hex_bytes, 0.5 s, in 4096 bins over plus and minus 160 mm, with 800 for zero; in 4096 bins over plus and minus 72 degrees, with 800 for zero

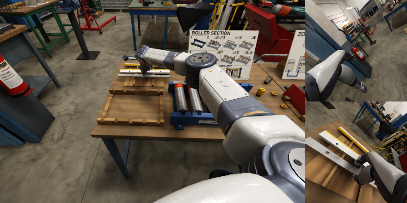R -54 506 722, 0 100 0, 3 0 100, 20, tips 15 30 124, 23 65 125, 6 65 126, -10 43 56, -22 42 51. L -530 171 89, -19 91 38, 41 42 -81, 96, tips 15 12 123, 21 -106 124, 4 -106 125, -13 -107 122, -28 -104 102. Base. Camera 545, 0 72 69, 100 0 0

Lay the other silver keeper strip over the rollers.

80F7C76418008007F9F1C800800800800800800800800800800800800800800800800800800800800800000800800800800800800800800800800800800800800800800800800
